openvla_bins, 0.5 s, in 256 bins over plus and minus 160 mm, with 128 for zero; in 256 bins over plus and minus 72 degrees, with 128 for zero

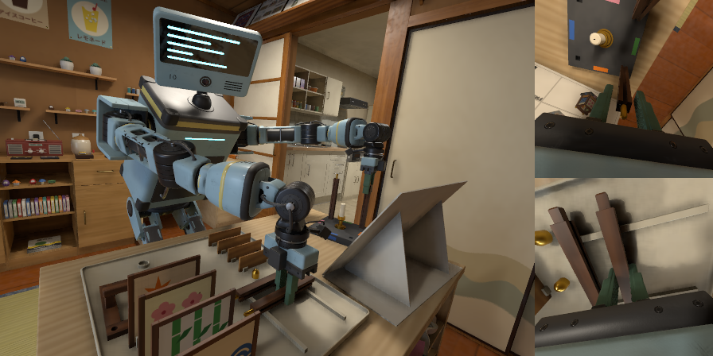R 37 248 518, -9 98 19, 66 20 -73, 17. L 371 43 900, -8 98 19, 59 -11 80, 34. Base. Camera 360, 9 -98 -19

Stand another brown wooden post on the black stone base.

120 82 135 132 102 118 0 130 78 116 127 127 129 80 128 128 128
